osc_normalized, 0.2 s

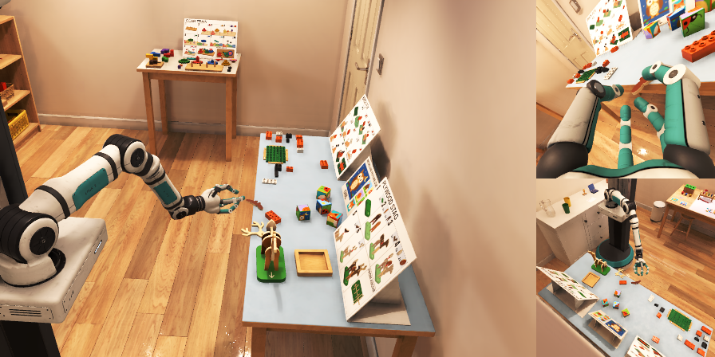R 497 682 41, 80 59 -14, -6 -15 -99, 26, tips 0 -18 147, 48 -16 147, 13 18 147, -13 18 147, -48 -16 147. Base. Camera 629 -807 1048, 0 85 -52, 100 3 5

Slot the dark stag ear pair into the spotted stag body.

[0.005, -0.041, -0.094, 0.149, -0.061, -0.091, 0.67, 0.000, 0.000, 0.000, 0.000, 0.000, 0.000, 0.000, 0.000, 0.000, 0.000, 0.000, 0.000, 0.000, 0.000, 0.000, 0.000, 0.000, 0.000]
